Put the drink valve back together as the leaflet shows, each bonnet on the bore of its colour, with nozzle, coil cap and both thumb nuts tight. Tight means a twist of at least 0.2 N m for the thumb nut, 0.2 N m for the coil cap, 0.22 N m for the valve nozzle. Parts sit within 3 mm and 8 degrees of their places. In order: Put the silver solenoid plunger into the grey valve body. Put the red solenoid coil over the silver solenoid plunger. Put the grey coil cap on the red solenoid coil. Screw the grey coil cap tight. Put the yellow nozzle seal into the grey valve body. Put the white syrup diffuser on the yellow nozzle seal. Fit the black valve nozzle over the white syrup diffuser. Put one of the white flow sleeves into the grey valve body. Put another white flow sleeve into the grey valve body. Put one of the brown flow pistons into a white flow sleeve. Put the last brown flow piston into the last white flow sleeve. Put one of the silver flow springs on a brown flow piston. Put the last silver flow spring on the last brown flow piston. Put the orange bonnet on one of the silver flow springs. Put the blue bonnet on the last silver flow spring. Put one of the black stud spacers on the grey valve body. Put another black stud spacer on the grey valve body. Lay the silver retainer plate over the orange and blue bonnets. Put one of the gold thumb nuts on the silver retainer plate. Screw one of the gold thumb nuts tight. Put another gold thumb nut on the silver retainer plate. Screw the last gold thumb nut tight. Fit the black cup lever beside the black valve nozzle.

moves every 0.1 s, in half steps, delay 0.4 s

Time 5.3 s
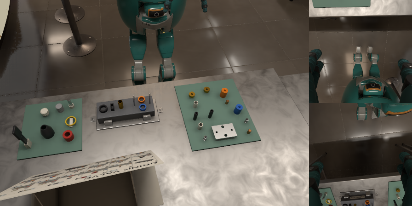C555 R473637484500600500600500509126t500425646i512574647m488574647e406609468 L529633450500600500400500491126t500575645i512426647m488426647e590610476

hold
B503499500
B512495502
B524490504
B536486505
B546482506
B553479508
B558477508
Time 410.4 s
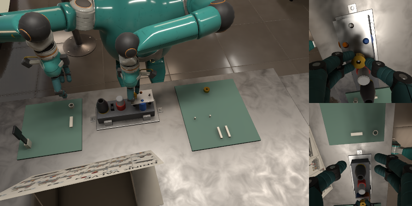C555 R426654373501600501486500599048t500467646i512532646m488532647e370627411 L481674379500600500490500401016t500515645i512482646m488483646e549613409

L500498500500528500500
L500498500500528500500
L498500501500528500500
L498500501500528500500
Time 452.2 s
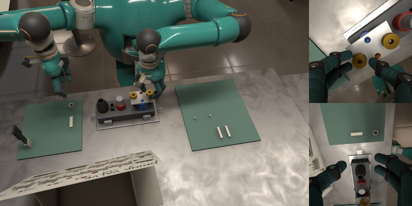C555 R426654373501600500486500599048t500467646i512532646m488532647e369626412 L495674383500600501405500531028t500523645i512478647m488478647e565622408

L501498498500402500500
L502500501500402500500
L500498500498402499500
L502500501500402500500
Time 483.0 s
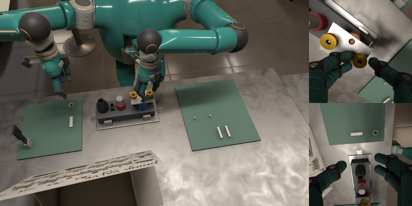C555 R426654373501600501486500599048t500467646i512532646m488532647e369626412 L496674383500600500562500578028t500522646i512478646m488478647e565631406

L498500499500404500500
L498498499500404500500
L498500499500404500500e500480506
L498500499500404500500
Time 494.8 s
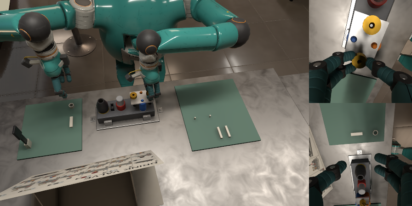C555 R426654373501600501486500599048t500467646i512532646m488532647e369626412 L496675383501600500461500592015t500516645i512483646m488486646e566627407

Re501506498 L501496498500512500500
L501496498500510500500
L501496498500510500500
L501496498498510499500
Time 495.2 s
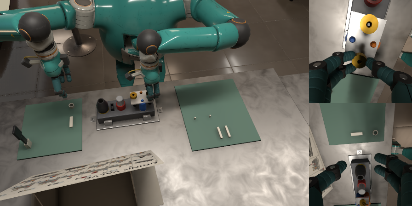C555 R426654373501600500486500599048t500467646i512532646m488532647e369626412 L496675383500600500469500595015t500516645i512483646m488486646e566627407

L501496498498508499500i500520491m500515494
L501496498500506500500
L501496498500504500500
L501498498500504500500
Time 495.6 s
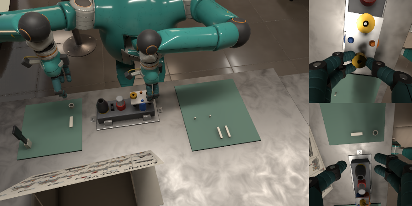C555 R426654373501600500486500599048t500467646i512532646m488532647e370626411 L496675383500600500475500597015t500516645i512483646m488486646e566627407

L501498498498504499500
L501496498498504499500
L501496498500504500500
L501498498500504500500
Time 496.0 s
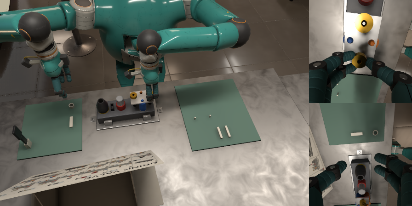C555 R426654373501600500486500599048t500467646i512532646m488532647e370626411 L496675383500600500479500598015t500516645i512483646m488486646e566628407

L501498498500504500500
L501496498500504500500
L499496498500506500500
hold
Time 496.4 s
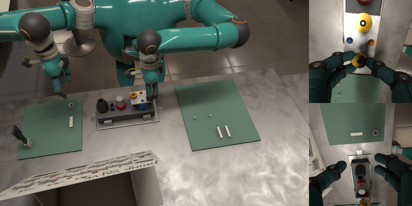C555 R426654373501600501486500599048t500467646i512532646m488532647e370626411 L496675383501600500481500598015t500516645i512483646m488486646e566628407

L501498498498504501500
L501498498498504501500
L501496498500504500500
L501498498500504500500
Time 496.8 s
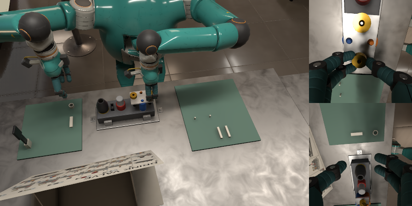C555 R426654373501600501486500599048t500467646i512532646m488532647e370626411 L496675383501600501484500599015t500516645i512483646m488486646e566628407

L501498498500504500500
L501498498500504500500
L501498498500504500500
L501498498498506499500
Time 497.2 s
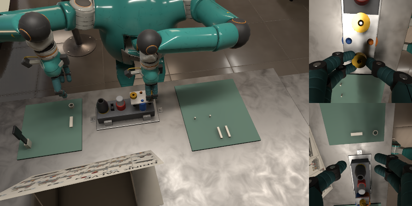C555 R426654373501600501486500599048t500467646i512532646m488532647e370626411 L496675383500600500486500599015t500516645i512483646m488486646e566628407

hold
L501496498500504500500
L501496498500504500500
L501498498499506502500
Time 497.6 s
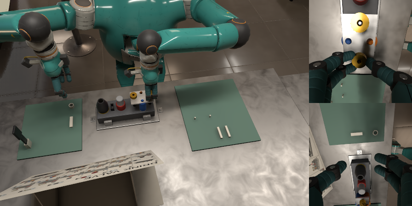C555 R426654373501600500486500599048t500467646i512532646m488532647e370626411 L496675383500600500488500599015t500516645i512483646m488487646e566628407

L501498498499508502500
L501498498500510500500i500522490m500514494
L499498498498510499500
L499498498498510499500
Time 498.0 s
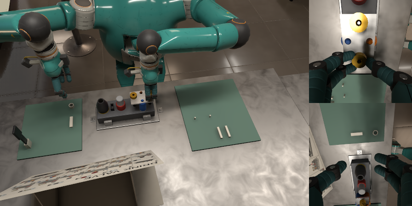C555 R426654373501600501486500599048t500467646i512532646m488532647e370626411 L496675383500600500491500600015t500517645i512483646m488487646e566628407

L499498498500510500500
L498498499500510500500m500511495
L496498499
hold
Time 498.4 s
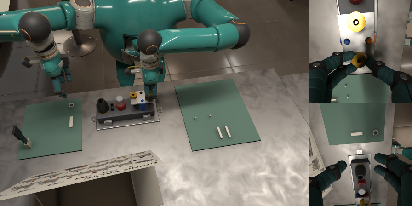C555 R426654373501600500486500599048t500467646i512532646m488532647e370626411 L497675383501600500498500600014t500516645i512482646m488488645e566629407

hold
hold
hold
L496498499499506502500t500474487i500525489m500511495
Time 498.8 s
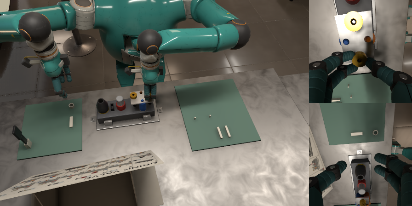C555 R426654373501600500486500599048t500467646i512532646m488532647e370626411 L497675383501600500502500600014t500516645i512482646m488489645e566629407

L496498499499510502500t500473486i500525488m500512495
L496498499500510500500
L496498499500510500500
L496496499500512500500
L496496499500512500500
hold
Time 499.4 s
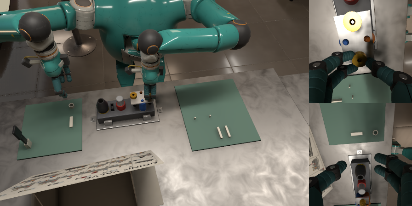C555 R426654373501600500486500599048t500467646i512532646m488532647e370626411 L497675383500600500507500600013t500516645i512482646m488489645e566629407

hold
L494498500499506502500
L494496500499510502500i500526487m500509495
L494496500499512502500
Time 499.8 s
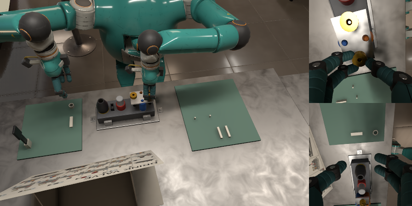C555 R426654373501600501486500599048t500467646i512532646m488532647e370626411 L497675383501600500514500599013t500516645i512482646m488490645e566629406

L494496500500512500500
L494496500500512500500
L494496500498512501500
L494496500498508501500
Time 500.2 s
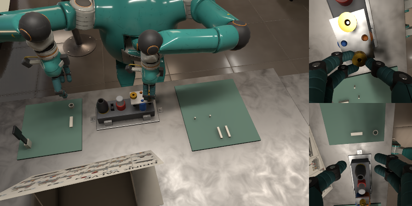C555 R426654373501600501486500599048t500467646i512532646m488532647e370626411 L497675383500600500518500598013t500516645i512481646m488490645e566630406

hold
hold
L494496500500508500500
L494496500500512500500
